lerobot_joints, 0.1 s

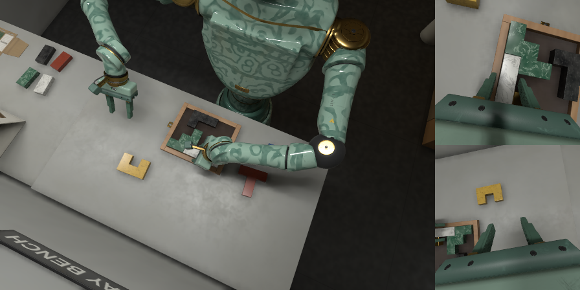R joints 53 80 -50 131 87 -85 71, 441 -339 1017, 49 5 -87, 10 -100 0, 55. L joints 90 15 -109 92 -103 51 -30, 443 -54 895, -1 -45 -89, -100 1 0, 47. Torso joints 350. Base. Camera 649 105 1823, -28 -11 -96, -40 92 1
{"right_j1.pos": 52.7, "right_j2.pos": 80.0, "right_j3.pos": -49.7, "right_j4.pos": 131.3, "right_j5.pos": 86.8, "right_j6.pos": -84.6, "right_j7.pos": 70.6, "right_grip.pos": 50, "left_j1.pos": 89.9, "left_j2.pos": 15.3, "left_j3.pos": -109.1, "left_j4.pos": 91.7, "left_j5.pos": -102.6, "left_j6.pos": 50.9, "left_j7.pos": -30.0, "left_grip.pos": 43, "t1.pos": 349.9, "forward.pos": 0.0, "left.pos": 0.0, "turn_left.pos": 0.0}

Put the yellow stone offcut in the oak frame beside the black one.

{"right_j1.pos": 52.7, "right_j2.pos": 80.1, "right_j3.pos": -49.7, "right_j4.pos": 131.4, "right_j5.pos": 86.8, "right_j6.pos": -84.6, "right_j7.pos": 70.6, "right_grip.pos": 50, "left_j1.pos": 91.4, "left_j2.pos": 15.9, "left_j3.pos": -108.6, "left_j4.pos": 93.3, "left_j5.pos": -102.5, "left_j6.pos": 51.9, "left_j7.pos": -28.8, "left_grip.pos": 43, "t1.pos": 349.9, "forward.pos": 0.0, "left.pos": -0.1, "turn_left.pos": 0.0}
